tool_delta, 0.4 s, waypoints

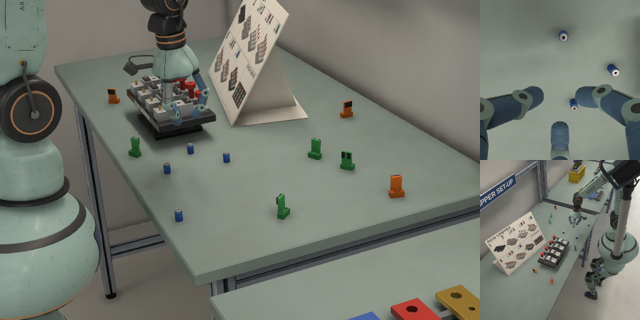R -154 588 1466, 5 100 2, 37 -4 93, 34, tips 0 -26 146, 22 12 147, -22 12 146. Base. Camera 724, -3 43 90, 100 6 0

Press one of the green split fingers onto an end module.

R531511507499499433499t500500500i499499500m501500500 B500499500
